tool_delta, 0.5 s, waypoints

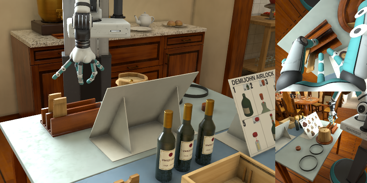R -221 433 1286, -4 99 12, 56 12 -82, 38, tips 0 -27 147, 112 -37 130, 16 22 147, -16 22 146, -112 -37 130. Base. Camera 624, 1 35 94, 100 -4 0

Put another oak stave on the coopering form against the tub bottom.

R361536501499496500501t500500500i500500500m500500500r500500500l500500500
